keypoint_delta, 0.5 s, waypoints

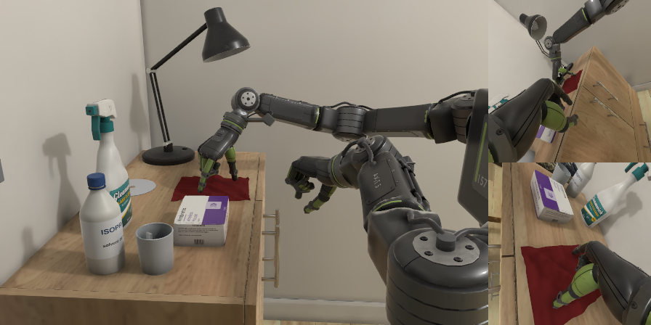R -67 383 989, -4 100 3, -70 -1 -72, 72, tips 15 -12 123, 15 106 123, 6 43 74, -10 40 66, -21 39 59. L 119 334 763, -32 89 31, 37 42 -83, 12, tips 15 -28 124, 15 -66 125, 6 -43 74, -10 -41 66, -21 -39 60. Camera 405, 0 32 95, 100 0 0

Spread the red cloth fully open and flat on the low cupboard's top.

R496512499496499499502500506t499501500i500500500m500500499r500500500l500500500 L500500500501502496498498504t500500500i500500500m500500500r500500499l501500500
